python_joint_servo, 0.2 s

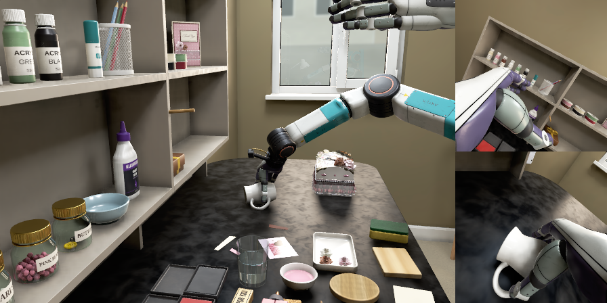R joints -54 141 33 73 -97 58 -68, 695 -430 36, 14 9 -98, 30 -95 -5, 93, tips 15 -10 122, 21 103 119, 4 105 123, -12 106 120, -28 102 98. L joints 118 46 -43 131 53 -98 129, 462 108 546, 70 -67 -25, -72 -65 -26, 93, tips 15 10 122, 21 -103 119, 4 -105 123, -13 -106 119, -28 -101 98. Torso joints 229. Camera 533 782 482, 21 -95 -24, -98 -22 -2
right.servo_j([-0.945, 2.461, 0.582, 1.266, -1.687, 1.006, -1.180])
right.gripper.move(0.093)
right.move_thumb(0.015, -0.010, 0.122)
right.move_index(0.021, 0.103, 0.119)
right.move_middle(0.004, 0.105, 0.123)
right.move_ring(-0.012, 0.106, 0.120)
right.move_little(-0.028, 0.102, 0.098)
left.servo_j([2.065, 0.807, -0.743, 2.287, 0.932, -1.711, 2.246])
left.gripper.move(0.093)
left.move_thumb(0.015, 0.010, 0.122)
left.move_index(0.021, -0.103, 0.119)
left.move_middle(0.004, -0.105, 0.123)
left.move_ring(-0.013, -0.106, 0.119)
left.move_little(-0.028, -0.101, 0.098)
torso.move(0.229)

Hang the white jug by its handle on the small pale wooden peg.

right.gripper.move(0.091)
right.move_thumb(0.015, -0.005, 0.121)
right.move_index(0.021, 0.099, 0.120)
right.move_middle(0.004, 0.099, 0.123)
right.move_ring(-0.012, 0.101, 0.120)
right.move_little(-0.028, 0.099, 0.100)
